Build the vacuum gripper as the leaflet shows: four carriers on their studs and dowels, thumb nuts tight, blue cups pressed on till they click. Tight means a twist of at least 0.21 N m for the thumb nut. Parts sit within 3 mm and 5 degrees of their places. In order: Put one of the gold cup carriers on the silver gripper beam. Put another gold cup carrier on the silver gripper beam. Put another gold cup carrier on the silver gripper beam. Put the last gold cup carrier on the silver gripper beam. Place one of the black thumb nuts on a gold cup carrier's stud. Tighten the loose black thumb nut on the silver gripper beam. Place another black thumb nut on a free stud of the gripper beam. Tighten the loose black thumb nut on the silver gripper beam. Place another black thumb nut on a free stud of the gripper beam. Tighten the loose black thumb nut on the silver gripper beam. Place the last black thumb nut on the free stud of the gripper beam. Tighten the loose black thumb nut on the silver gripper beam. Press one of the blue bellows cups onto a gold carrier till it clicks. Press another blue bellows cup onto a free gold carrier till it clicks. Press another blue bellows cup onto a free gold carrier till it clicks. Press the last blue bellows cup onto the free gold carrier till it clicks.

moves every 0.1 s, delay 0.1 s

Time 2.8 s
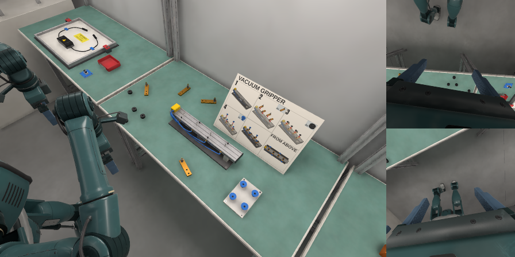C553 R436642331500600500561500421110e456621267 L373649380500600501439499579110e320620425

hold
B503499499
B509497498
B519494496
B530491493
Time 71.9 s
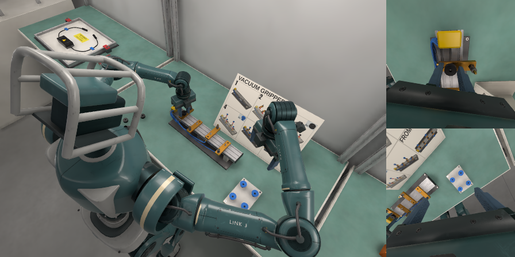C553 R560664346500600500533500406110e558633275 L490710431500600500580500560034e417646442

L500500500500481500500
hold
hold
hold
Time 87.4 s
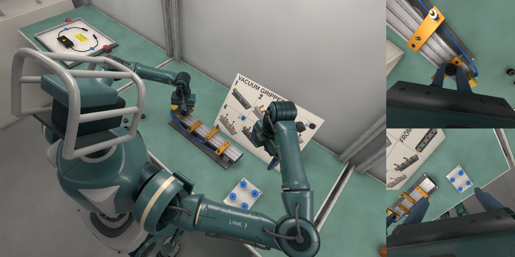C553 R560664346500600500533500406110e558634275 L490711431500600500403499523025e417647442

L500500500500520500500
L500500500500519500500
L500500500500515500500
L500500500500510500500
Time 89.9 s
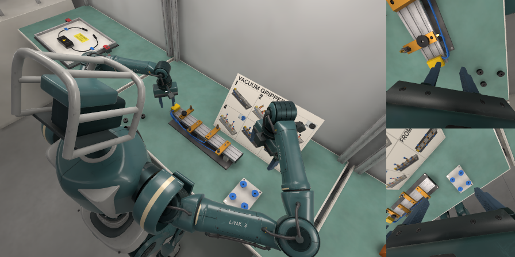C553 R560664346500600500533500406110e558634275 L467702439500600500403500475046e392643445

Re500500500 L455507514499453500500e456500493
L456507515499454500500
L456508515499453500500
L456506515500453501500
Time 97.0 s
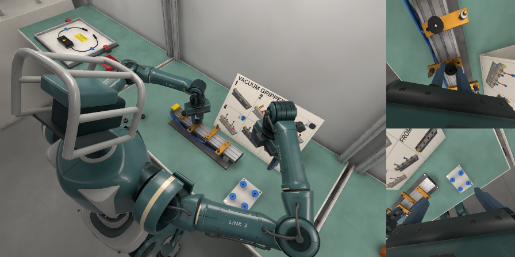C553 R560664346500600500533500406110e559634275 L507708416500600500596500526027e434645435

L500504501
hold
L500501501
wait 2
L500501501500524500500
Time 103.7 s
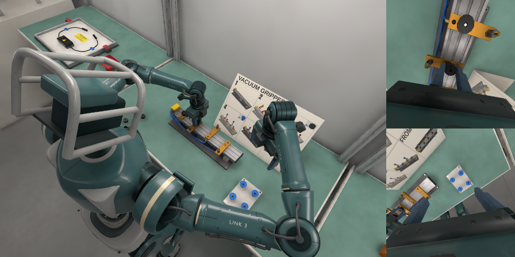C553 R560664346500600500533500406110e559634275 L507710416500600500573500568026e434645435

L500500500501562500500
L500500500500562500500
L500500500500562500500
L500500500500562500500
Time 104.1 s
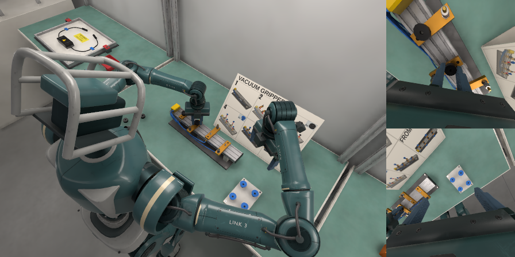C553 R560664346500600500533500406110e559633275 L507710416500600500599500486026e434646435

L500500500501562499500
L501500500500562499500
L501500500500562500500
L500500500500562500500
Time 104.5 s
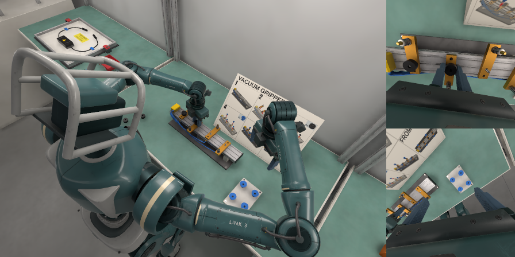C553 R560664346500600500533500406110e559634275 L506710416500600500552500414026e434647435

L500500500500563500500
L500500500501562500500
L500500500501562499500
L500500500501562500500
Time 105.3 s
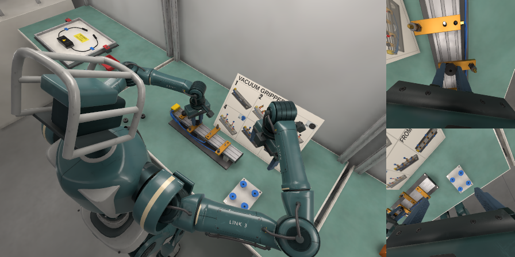C553 R560664346500600500533500406110e559634275 L507710416500600500406500467025e434648435

L500500500501562499500
L500500500500562499500
L500500500500562500500
L500500500500563500500
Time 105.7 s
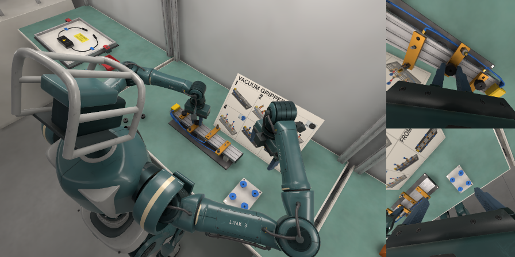C553 R560664346500600500533500406110e559634275 L507710416500600500415500552025e434648435

L500500500500560500500
L500500500500549500500
L500500500500535499514
L500500500500519499509
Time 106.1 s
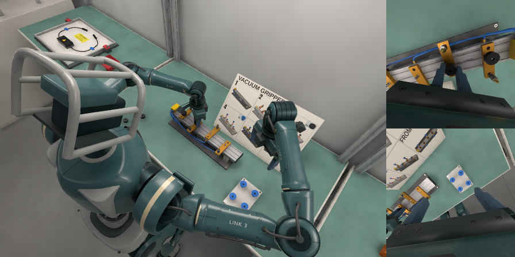C553 R560664346500600500533500406110e559634275 L507710416500600500481500598025e434648435

L500500500500507500500
hold
L500500500500496500500
L500500500500475500500
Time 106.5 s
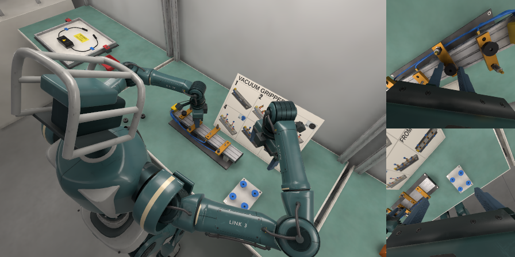C553 R560664346500600500533500406110e559634275 L507710416500600500497500600034e434648435

L500499500500453500500
L500500500500441500500e501496500
L500500500500438500500
L500500500500438500500
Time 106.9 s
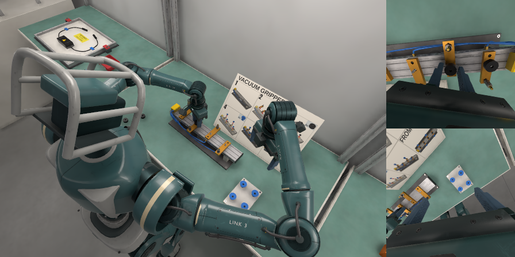C553 R560664346500600500533500406110e559633275 L507710416500600500445500584034e434648435

L500500500499437500500
L500500500499438500500
L500500500499438500500
L500500500500438500500
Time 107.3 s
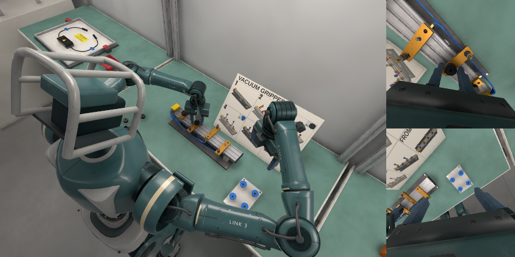C553 R560664346500600500533500406110e559633275 L507710416500600500401500510034e434647435

L500500500500438500500
L500500500500437500500
L500500500500438500500
L500500500500438500500
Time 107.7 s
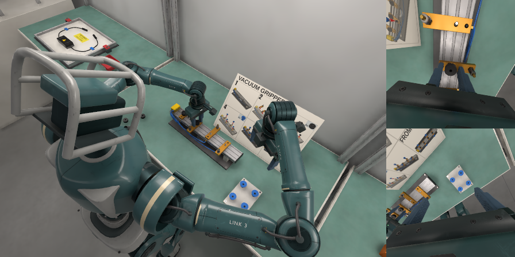C553 R560664346500600500533500406110e559633275 L507710416500600500430500429034e434647435

L500500500500438500500
L500500500499438500500
L500500500499437500500
L500500500500438500500
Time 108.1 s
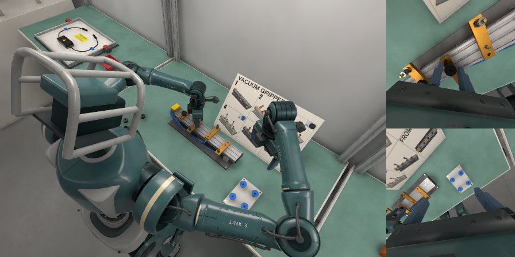C553 R560664346500600500533500406110e559633275 L507710416500600500522500402034e434647435

L500500500500438500500e500495499
L500500500500438500500
L500500500500438500500
L500500500499438500500
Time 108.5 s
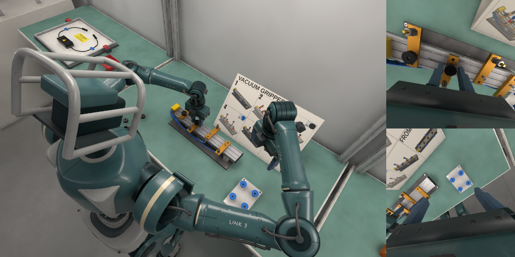C553 R560664346500600500533500406110e559634275 L507710416500600500584500446034e434646435

L500500500499437500500
L500500500500438500500
L500500500500440500500
L500500500500452500500
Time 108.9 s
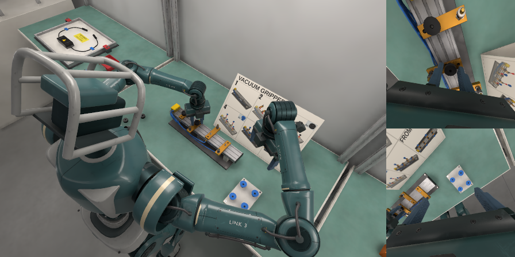C553 R560664346500600500533500406110e559634275 L507710416500600500595500532034e434646435

L500500500499465500466
L500500500500481500500
hold
L500500500500499500500
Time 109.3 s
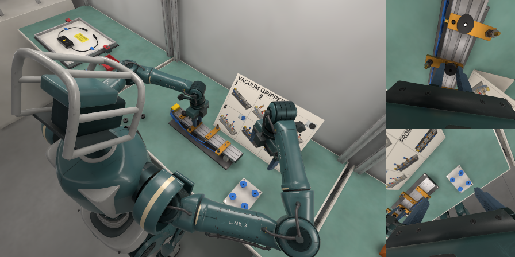C553 R560664346500600500533500406110e559634275 L507710416501600500566500576026e434646435

hold
hold
L500500500500525500500
L500500500500550500500
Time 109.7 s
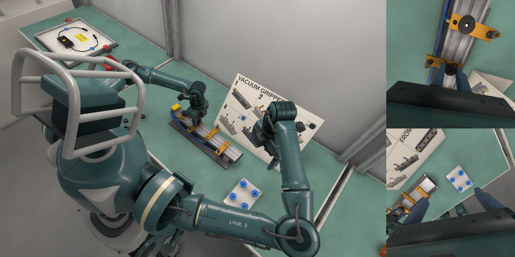C553 R560664346500600500533500406110e559634275 L507710416500600500573500568025e434646435

L500500500501562500500
L500500500501562500500
L500500500501562500500
L500500500501562500500
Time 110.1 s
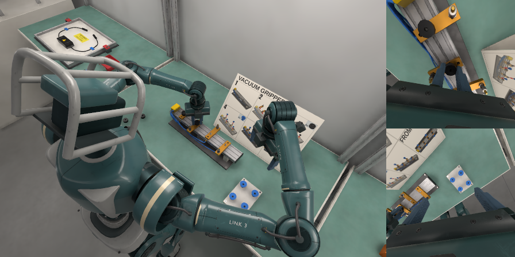C553 R560664346500600500533500406110e559634275 L507710416500600500599500487025e434646435

L500500500501563500500
L500500500501562500500
L500500500501562500500
L500500500501563500500
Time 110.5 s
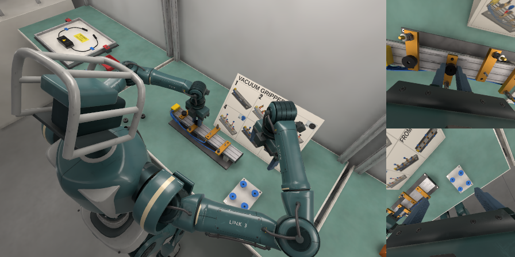C553 R560664346500600500533500406110e559634275 L506710416500600500561500421025e434647435

L501500500501563500500
L501500500501563500500
L501500500501562499500
L501500500501562499500e500498501
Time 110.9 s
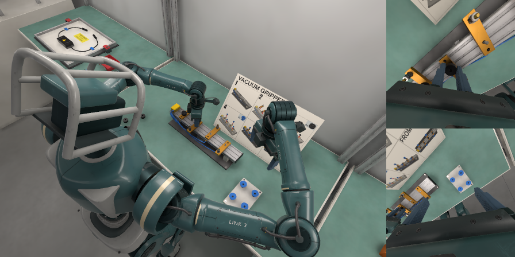C553 R560664346500600500533500406110e559634275 L506710416500600500476500403025e434647435

L500500500501562499500
L500500500501562499500
L500500500500562500500
L500500500500562500500
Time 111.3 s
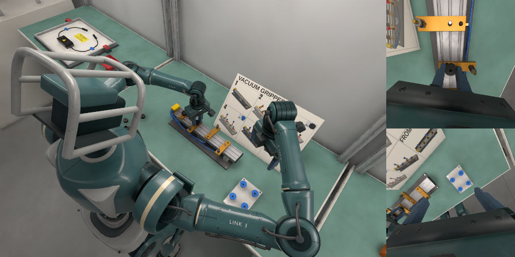C553 R560664346500600500533500406110e559633275 L507710416500600500410500457025e434647435

L500500500500562500500
L500500499501563500500
L500500500501562499500
L500500500500562500500
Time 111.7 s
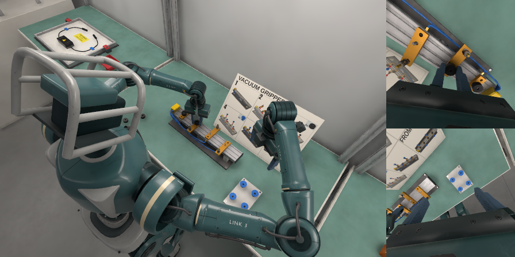C553 R560664346500600500533500406110e559633275 L507710416500600500410500544025e434648435

L500500500500562500500
L500500500500560500500
L500500500500549500500
L500500500500535500515
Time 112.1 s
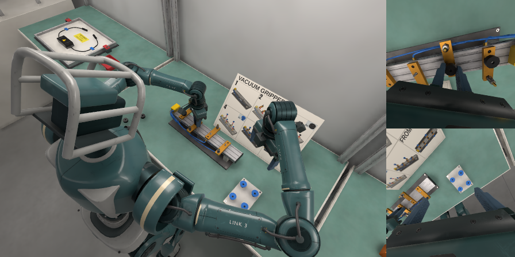C553 R560664346500600500533500406110e559633275 L507710416500600500481500598025e434648435

L500500500500519500509
hold
hold
L500500500500496500500
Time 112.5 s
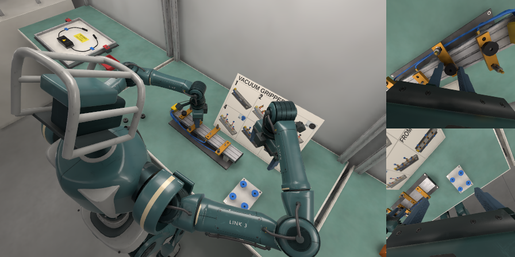C553 R560664346500600500533500406110e559633275 L507710416500600500498500600034e434648435

L500500500500475500500
L500500500500453500500e501497500
L500500500500440500500
L500500500500438500500
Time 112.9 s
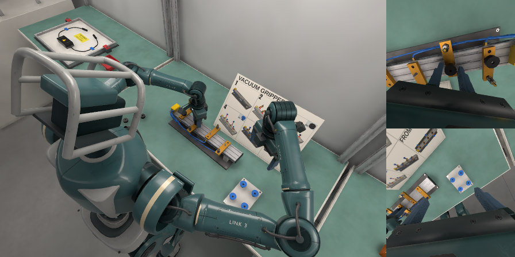C553 R560664346500600500533500406110e559633275 L507710416500600500455500589034e434648435

L500500500500438500500
L500500500500438500500
L500500500499438500500
L500500500499438500500
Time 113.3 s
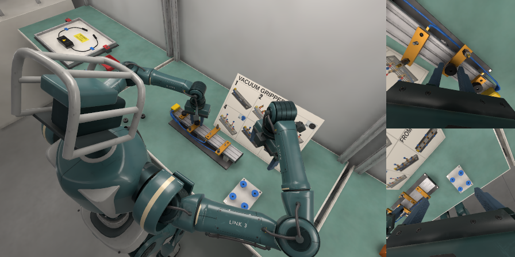C553 R560664346500600500533500406110e559634275 L507710416500600501402500522034e434647435

L500500500500437500500
L500500500500437500500
L500500500500439500500
L500500500500438500500
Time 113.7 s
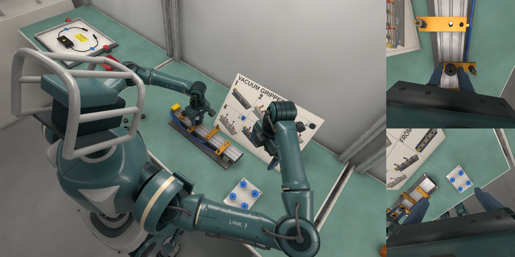C553 R560664346500600500533500406110e559634275 L507710416500600500422500437034e434647435

L500500500500438500500
L500500500500438500500e499497501
L500500500500438500500
L500500500500438500500
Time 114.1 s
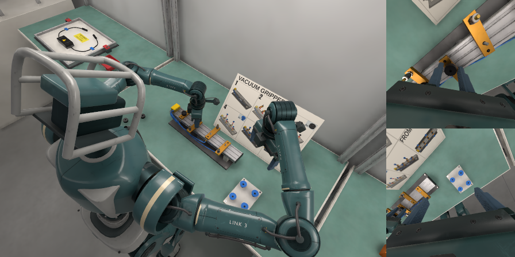C553 R560664346500600500533500406110e559633275 L507710416500600500500500400034e434647435

L500501500499438500500
L500500500499439499500
L500500500500439500500
L500500500500438500500
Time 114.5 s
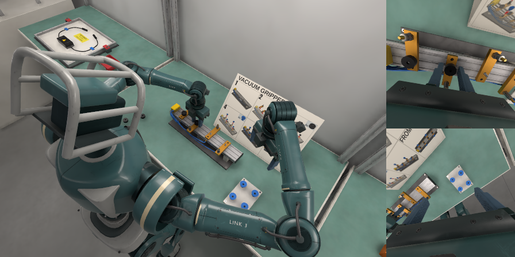C553 R560664346500600500533500406110e559633275 L507710416501600500577499436034e434647435

L500500500500437500500
L500500500500438500500
Re500501500 L500500500499438500500e501496499
L500500500499440500500
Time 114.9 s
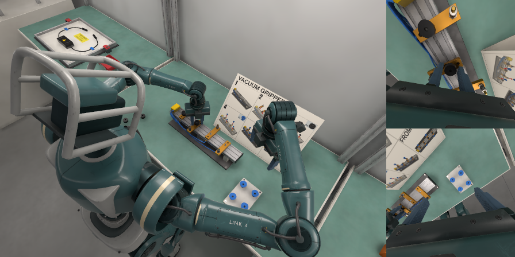C553 R560664346500600500533500406110e559633275 L507710416501600500595499532034e434646435

L500499500500452500500
L500500500500465501466
L500500500500481500500
hold
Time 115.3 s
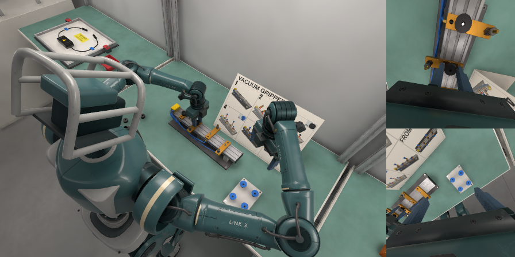C553 R560664346500600500533500406110e559633275 L507710416500600500567500574027e434646434

hold
hold
hold
L500500500500525500500
L500500500500549500500
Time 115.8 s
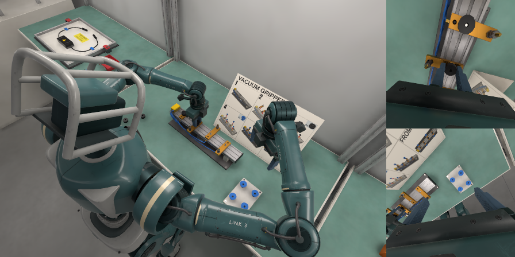C553 R560664346500600500533500406110e559633275 L507710416500600500567500574026e434646435

L500500500500561500500
L500500500501562500500
L500500500501562500500
L500500500501562500500
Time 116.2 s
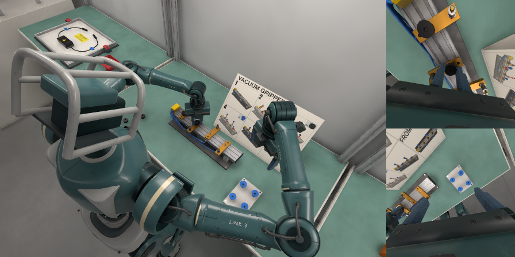C553 R560664346500600500533500406110e559633275 L507710416500600500600500497026e434646435

L500500500500562500500
L500500500500562500500
L500500500500562500500
L501500500500562500500
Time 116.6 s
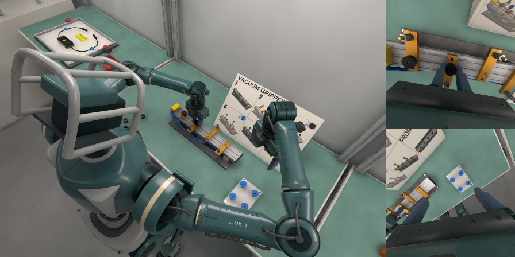C553 R560664346500600500533500406110e559633275 L506710416500600500561500421026e434647435

L501500500501562500500
L501500500501562499500
L500500500500563499500
L500500500500563500500
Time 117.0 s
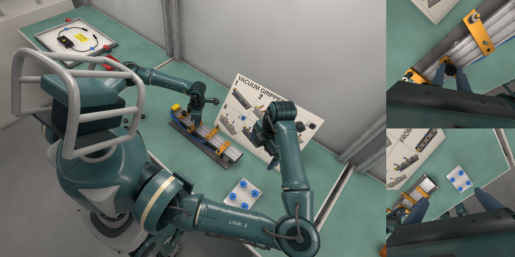C553 R560664346500600500533500406110e559633275 L507710416500600500476500403025e434647435

L500500500500562500500e500498501
L500500500500562500500
L500500500501562500500
L500500500501562500500
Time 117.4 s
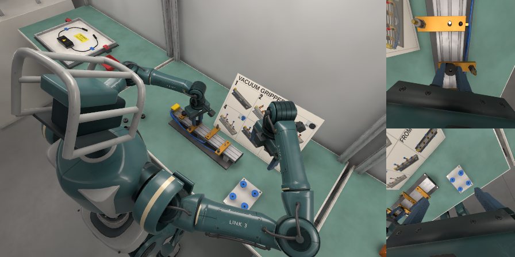C553 R560664346500600500533500406110e558633275 L507710416500600500410500457025e434647435

L500500500500562500500
L500500500500562500500
L500500500500562500500
L500500500500562500500
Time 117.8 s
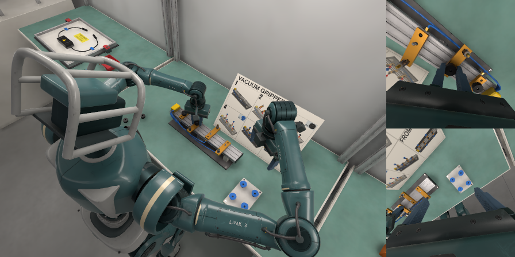C553 R560664346500600500533500406110e558633275 L507710416500600500410500544025e434648435

L500500500500562500500
L500500500500560500500
L500500500500548500500
L500500500500535499514
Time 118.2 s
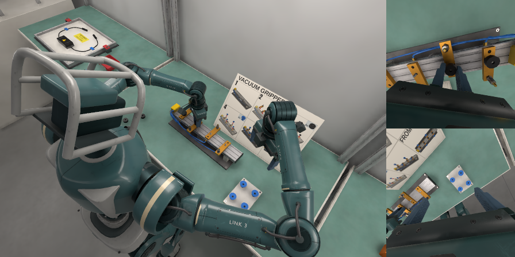C553 R560664346500600500533500406110e559633275 L507711416500600500475500597025e434648435

L500500500500519499509
hold
hold
L500500500500496500500
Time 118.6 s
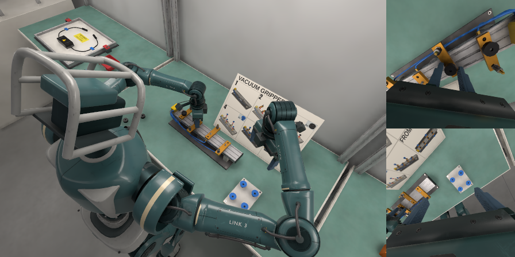C553 R560664346500600500533500406110e558633275 L507711416501600500498500600034e434648435

L500500500500475501500
L500500500500452501500e503496499
L500500500500440500500
L500500500500438500500
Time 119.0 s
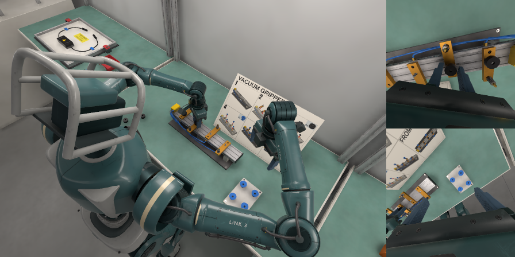C553 R560664346500600500533500406110e558634275 L507711416500600500454500589034e434648435

L500500500500438500500
L500500500500438500500
L500500500500438500500
L500500500499438500500
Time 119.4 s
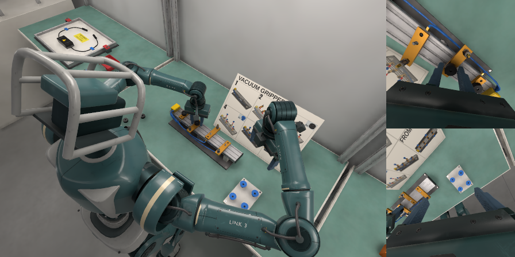C553 R560664346500600500533500406110e558634275 L507710416500600500402500521034e434647435

L500500500499438500500
L500500500500438500500
L500500500500438500500
L500500500500438500500
